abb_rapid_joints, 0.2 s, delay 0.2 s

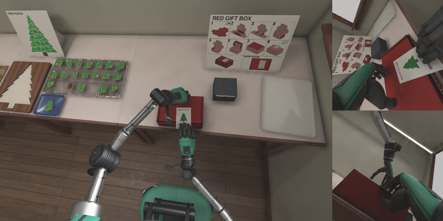R joints 12 25 -47 104 85 42 -70, 524 -36 871, 92 15 -37, 37 6 93, 24, tips 15 31 125, 21 69 127, 4 70 127, -13 68 123, -28 64 109. L joints 73 11 -56 63 54 -68 -34, 656 3 908, 27 24 -93, -38 92 13, 70, tips 15 -5 124, 21 -89 126, 4 -89 125, -12 -90 122, -28 -91 109. Torso joints 238. Base. Camera 267 -93 1764, 36 16 -92, 13 -98 -12
T_ROB_R: MoveAbsJ [11.7,24.6,-47.1,103.8,84.8,42.1,-70.1], vmax, fine, tool0;
T_ROB_R: g_MoveTo 24.1;
T_ROB_R: Set_thumb [15.0,30.7,124.7];
T_ROB_R: Set_index [21.4,69.4,126.6];
T_ROB_R: Set_middle [3.9,70.3,127.2];
T_ROB_R: Set_ring [-12.9,67.9,122.6];
T_ROB_R: Set_little [-27.9,64.5,109.1];
T_ROB_L: MoveAbsJ [73.4,10.7,-56.0,63.0,53.6,-67.8,-34.4], vmax, fine, tool0;
T_ROB_L: g_MoveTo 69.5;
T_ROB_L: Set_thumb [14.7,-4.8,124.1];
T_ROB_L: Set_index [21.3,-89.3,125.5];
T_ROB_L: Set_middle [3.9,-89.3,125.2];
T_ROB_L: Set_ring [-12.5,-89.7,121.6];
T_ROB_L: Set_little [-28.2,-91.2,108.6];
Set_torso [238.4];
Set_base [0.0,0.0,0.0];

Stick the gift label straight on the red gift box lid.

T_ROB_R: MoveAbsJ [11.8,24.1,-46.8,102.6,86.6,40.9,-70.9], vmax, fine, tool0;
T_ROB_R: g_MoveTo 6.7;
T_ROB_R: Set_thumb [14.9,30.9,124.7];
T_ROB_R: Set_index [20.8,52.9,122.7];
T_ROB_R: Set_middle [4.6,52.0,121.6];
T_ROB_R: Set_ring [-11.7,56.9,120.0];
T_ROB_R: Set_little [-27.7,63.9,109.0];
T_ROB_L: MoveAbsJ [73.8,10.0,-55.9,61.5,53.9,-67.6,-35.1], vmax, fine, tool0;
T_ROB_L: g_MoveTo 69.7;
T_ROB_L: Set_thumb [14.7,-4.6,124.1];
T_ROB_L: Set_index [20.7,-89.3,125.9];
T_ROB_L: Set_middle [3.9,-89.5,125.2];
T_ROB_L: Set_ring [-12.4,-89.8,121.6];
T_ROB_L: Set_little [-28.0,-91.2,108.8];
Set_torso [237.5];
Set_base [0.1,0.0,0.0];
